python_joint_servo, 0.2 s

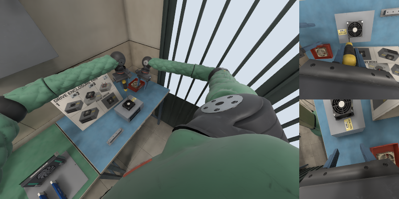R joints 38 64 -46 105 93 -82 -76, 679 -401 164, -11 41 -91, 96 28 1, 66. L joints 79 5 -87 93 78 -92 -94, 671 -250 261, 0 -1 -100, 2 100 -1, 29. Torso joints 875. Base. Head -38 50. Camera 126 -55 769, 50 -39 -77, -62 -79 0
right.servo_j([0.661, 1.120, -0.809, 1.827, 1.620, -1.438, -1.327])
right.gripper.move(0.066)
left.servo_j([1.376, 0.092, -1.519, 1.631, 1.369, -1.602, -1.634])
left.gripper.move(0.029)
torso.move(0.875)
base.move(0.000, 0.000, 0.000)
head.move(-0.664, 0.872)

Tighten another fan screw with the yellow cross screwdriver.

right.servo_j([0.662, 1.120, -0.809, 1.828, 1.620, -1.438, -1.326])
left.servo_j([1.357, 0.087, -1.496, 1.630, 1.348, -1.627, -1.173])
left.gripper.move(0.000)
